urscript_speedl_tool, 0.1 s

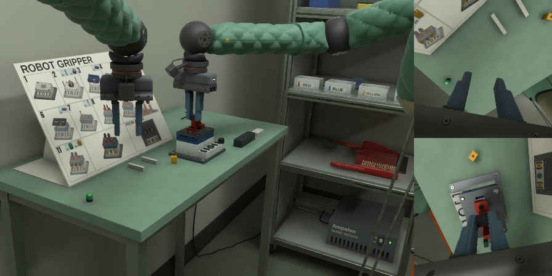R -23 311 1125, 0 100 0, -86 0 51, 17. L -167 291 910, 0 100 0, 99 0 14, 35. Base. Camera 1224, 1 32 95, 100 -4 0

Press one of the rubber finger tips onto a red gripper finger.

speedl(in_tool([0.000, 0.000, 0.000, 0.00, 0.00, 0.00]), a=5) # right
rq_move(169) # right
speedl(in_tool([0.000, 0.000, 0.000, 0.00, 0.00, 0.00]), a=5) # left
rq_move(173) # left
set_base([0.000, 0.000, 0.00])
